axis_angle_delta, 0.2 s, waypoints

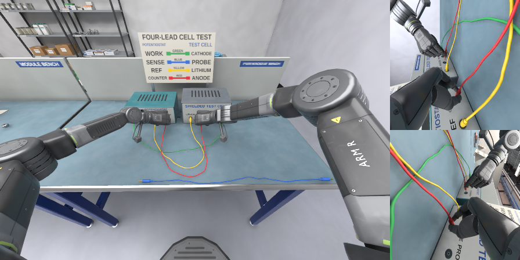R 668 -35 51, 70 1 -71, -1 100 0, 1, tips 16 35 125, 16 58 126, 7 45 63, -10 43 56, -22 42 51. L 669 163 52, 71 1 -70, -1 100 0, 2, tips 15 -33 124, 16 -56 126, 6 -45 62, -10 -43 56, -22 -42 51. Base. Head 0 40. Camera 104 1 523, 73 0 -68, 0 -100 0

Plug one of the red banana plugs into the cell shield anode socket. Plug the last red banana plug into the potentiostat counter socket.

right position: 0.2 0.0 0.1; rotation: -0.08 0.13 -0.99 0.5; gripper: 0.1; thumb: 0.0 1.0 -0.3; index: 0.2 -1.0 -0.3; middle: 0.0 -0.1 0.1; ring: 0.0 0.0 0.0; little: 0.0 0.0 0.0
left position: 0.0 0.0 0.0; rotation: -0.32 0.57 0.76 0.6; gripper: 0.0; thumb: 0.1 -0.8 -0.2; index: 0.1 0.8 -0.3; middle: 0.0 0.0 0.1; ring: 0.0 0.0 0.0; little: 0.0 0.0 0.0
base: 0.0 0.0 0.0
head: 0.3 -0.1
